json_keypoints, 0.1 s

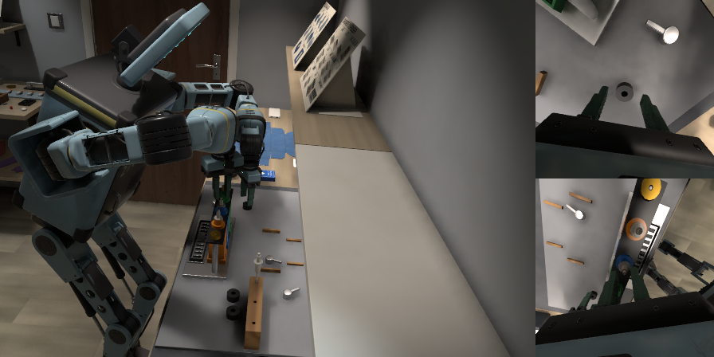R 388 -34 204, 0 1 -100, -75 -67 -1, 22. L 409 214 55, 0 -1 -100, -57 82 -1, 57. Base. Camera 692 -1065 831, -15 87 -47, 97 21 8
{"right": {"points": [387.3, -35.2, 323.7, 403.3, -20.0, 203.9, 371.9, -48.0, 203.5]}, "left": {"points": [409.0, 215.3, 174.7, 387.0, 245.8, 54.4, 431.0, 182.8, 54.9]}, "base": [0.0, 0.0, 0.000]}

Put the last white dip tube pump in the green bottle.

{"right": {"points": [393.3, -42.5, 345.7, 411.1, -25.7, 225.9, 376.0, -56.9, 225.5]}, "left": {"points": [408.7, 215.5, 174.8, 386.6, 246.0, 54.5, 430.7, 183.0, 55.0]}, "base": [-0.2, -0.1, 0.000]}
